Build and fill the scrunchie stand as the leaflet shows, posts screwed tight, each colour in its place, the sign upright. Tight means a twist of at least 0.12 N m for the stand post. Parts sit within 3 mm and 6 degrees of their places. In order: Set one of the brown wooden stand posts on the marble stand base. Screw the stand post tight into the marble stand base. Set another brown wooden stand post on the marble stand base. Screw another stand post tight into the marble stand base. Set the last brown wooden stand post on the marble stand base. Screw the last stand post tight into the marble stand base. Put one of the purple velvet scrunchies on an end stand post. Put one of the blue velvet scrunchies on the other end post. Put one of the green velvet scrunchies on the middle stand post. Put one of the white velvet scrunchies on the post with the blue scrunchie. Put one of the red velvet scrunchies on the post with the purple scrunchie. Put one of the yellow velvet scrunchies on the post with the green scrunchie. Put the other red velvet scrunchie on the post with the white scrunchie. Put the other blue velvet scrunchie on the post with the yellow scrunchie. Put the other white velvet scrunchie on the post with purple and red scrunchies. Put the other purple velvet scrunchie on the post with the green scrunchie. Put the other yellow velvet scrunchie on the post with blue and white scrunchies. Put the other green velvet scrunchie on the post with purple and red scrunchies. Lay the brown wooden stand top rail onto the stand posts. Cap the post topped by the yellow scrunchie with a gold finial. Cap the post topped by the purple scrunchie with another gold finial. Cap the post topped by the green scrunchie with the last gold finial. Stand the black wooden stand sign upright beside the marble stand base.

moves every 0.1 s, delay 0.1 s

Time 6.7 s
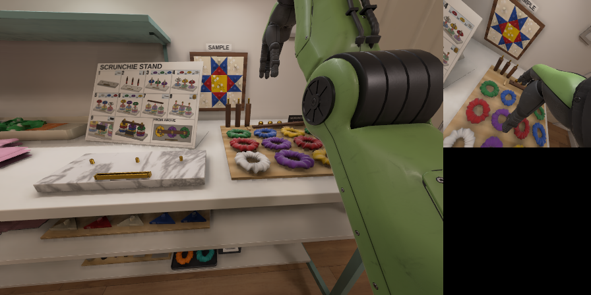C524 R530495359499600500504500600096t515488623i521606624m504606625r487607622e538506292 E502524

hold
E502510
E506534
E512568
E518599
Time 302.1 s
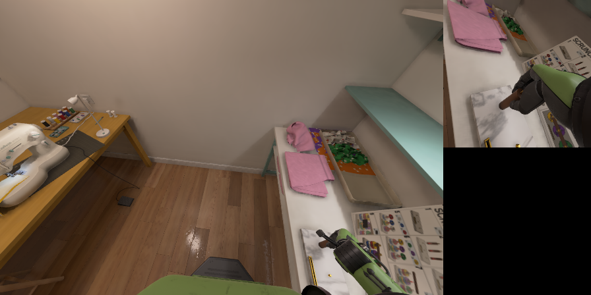C548 R612678279501600500584499555015t516531624i523562625m506560625r490543556e604600198 E505548

hold
Rt509523491i498485494m500492496
Rt503508498i499495499m500497499
Rt500499500i500501500m500501500
Rt500498500i499502500m500502500
Rt501497500i500503500m500503500
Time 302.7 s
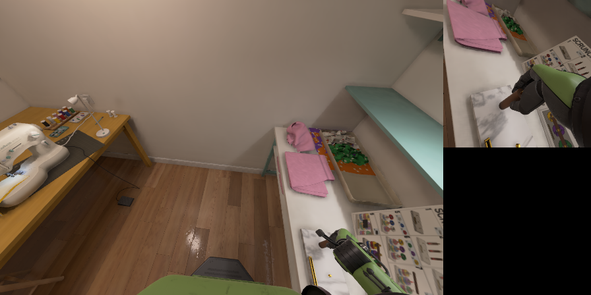C548 R612678279501600499584499554019t515529624i523564626m506562625r490543556e604601197 E505548

Rt501496500i500504500m500503500
Rt500489500i500511500m500512500r500498504
Rt499489500m500515499r500499505
Rt499492500i500508499r500499505
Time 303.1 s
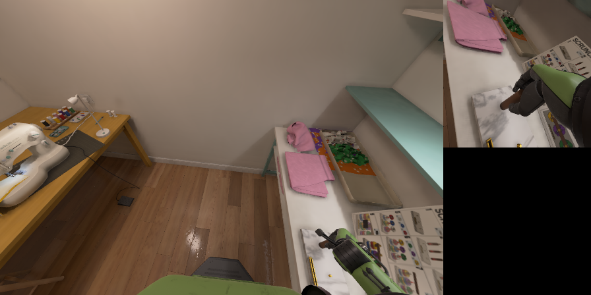C548 R612678279501600500584499554038t516520624i523574626m506573625r490541559e604601197 E505548

Rm500504500r500499506
Ri501501500r500499505
hold
Rm500499500r500500502
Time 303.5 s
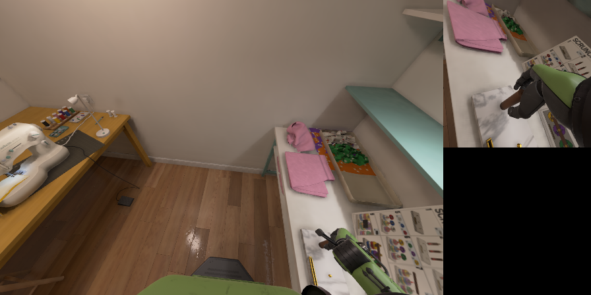C548 R612678279501600500584499554045t515517624i524577626m506577625r490540566e604601197 E505548

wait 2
R500498500
R500492500e500492500
R500483500e500484500
R500476500e501477500
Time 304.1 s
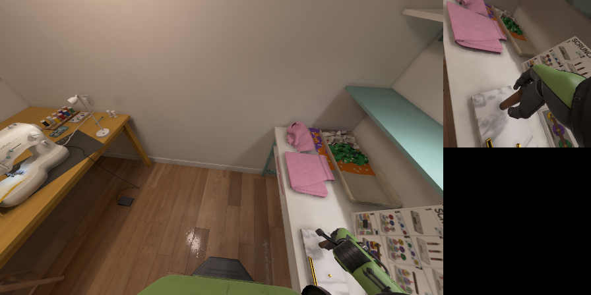C548 R612678279501600500584499554045t515517624i524576626m506577625r490540566e605599197 E505548

R500472501e503473501
R500473500e503474500
R500476500e501476500
R500478500e499478500
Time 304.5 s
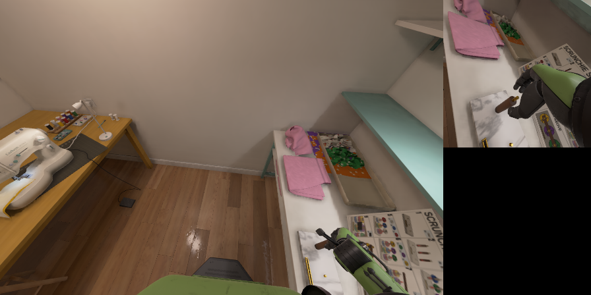C548 R612676279502600500584499554045t515517624i524576626m506577625r490540566e606598197 E505548

R500483500e496483500
R500491500
hold
hold
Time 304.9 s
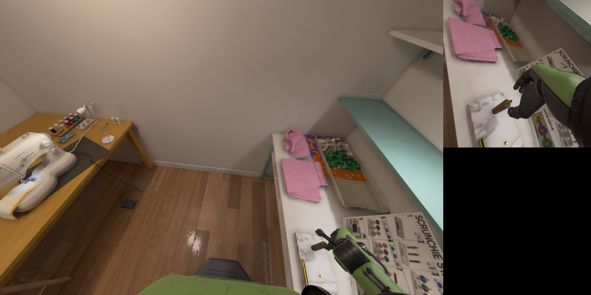C548 R612678279501600500584499554045t515517624i524576626m506577625r490540566e605601197 E505548

hold
hold
hold
B494500501
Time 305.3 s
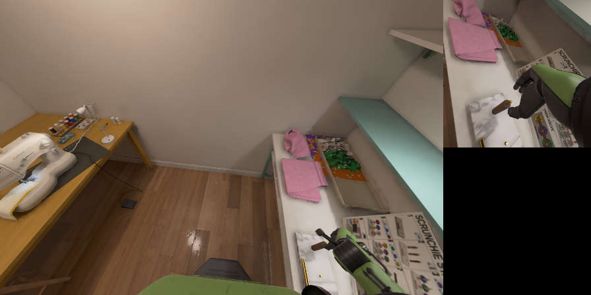C548 R612677279501600500584499554045t515517624i524576626m506577625r490540566e605601197 E505548

B481500504
B465500507
B453500509
B448500509
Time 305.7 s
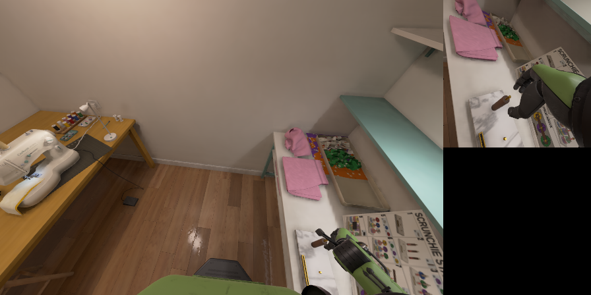C548 R612678278501600499584499554045t515517624i524576626m506577625r490540566e604601193 E505548

B451500509
B461500508
B476500506
hold
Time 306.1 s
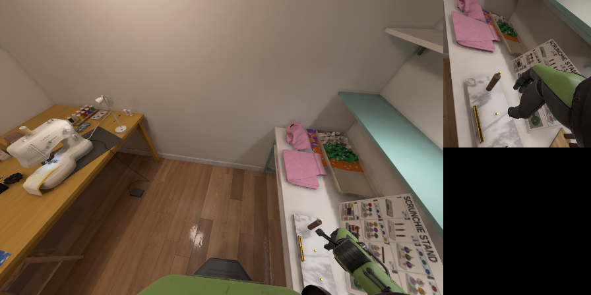C548 R612677280501600500584499554045t515517624i524576626m506577625r490540566e605601199 E505548

hold
hold
hold
hold
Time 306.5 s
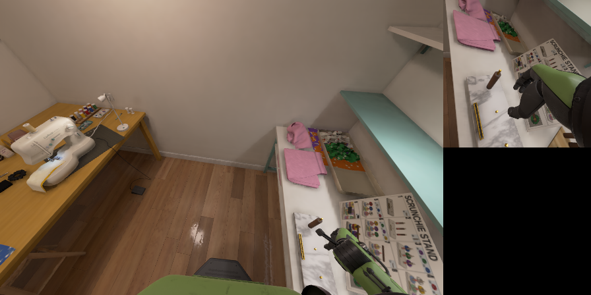C548 R612677278501600500584499554045t515517624i524576626m506577625r490540566e605601196 E505548

R500501495500502501500
R500504491500505501500
R501508483500510503500
R501510475501514504500
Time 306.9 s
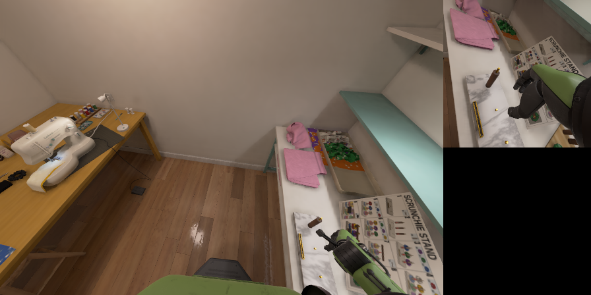C548 R612678276500600500587500550045t515517624i524576626m506577625r490540566e605600196 E505548

R502512470501516504500
R502512470501516503500
R502512470501516503500
R503512470501516503500
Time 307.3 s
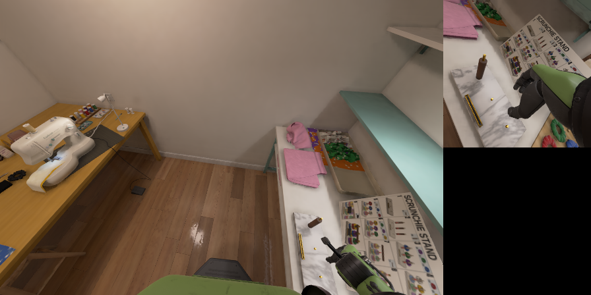C548 R613683264494600502596505528045t515517624i524576626m506577625r490540566e604597192 E505548

R504512469501517502500
R505510468501517501500
R506510467502516501500
R508510467502516501500
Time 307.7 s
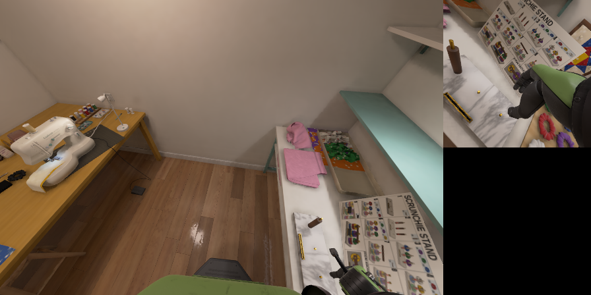C548 R615688251492600506600507504045t515517624i524576626m506577625r490540566e603594187 E505548

R511511465503516501500
R514511462503516501500
R519512460504515501500
R523513461504513501500
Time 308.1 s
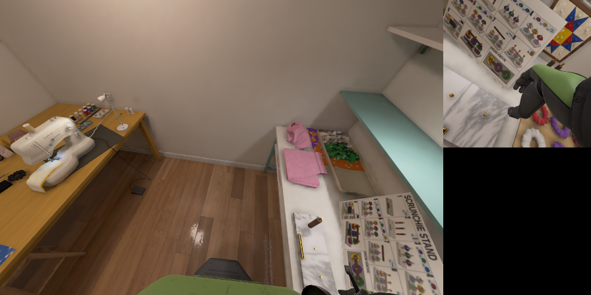C548 R621693236493599513598509481045t515517624i524576626m506577625r490540566e604589183 E505548

R528513463505509502500
R533511465505505503500
R538509470506500505500
R541506476506495506500
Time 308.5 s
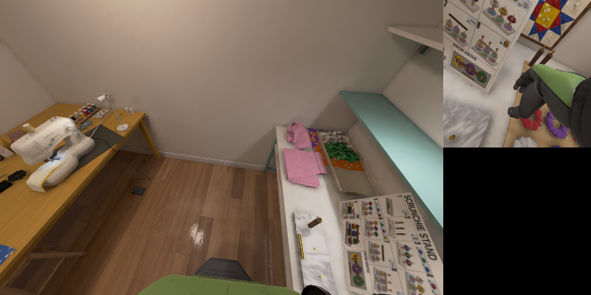C548 R633698221491597521595515471045t515517624i524576626m506577625r490540566e606584183 E505548

R541500483505490506500
R539495489505486505500
R535492493504484504500
R532489495504484503500
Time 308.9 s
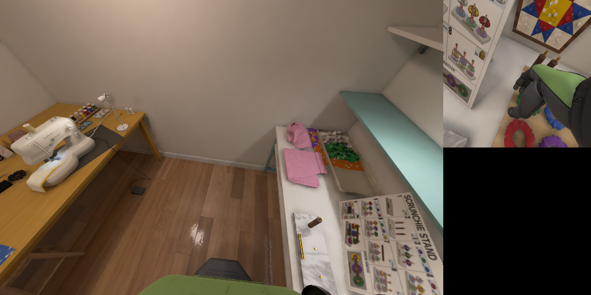C548 R650698214479594526596525488045t515517624i524576626m506577625r490540566e610581186 E505548

R529487497504484501500
R527486498503484500500
R524485497502484498500
R522484496502484497500
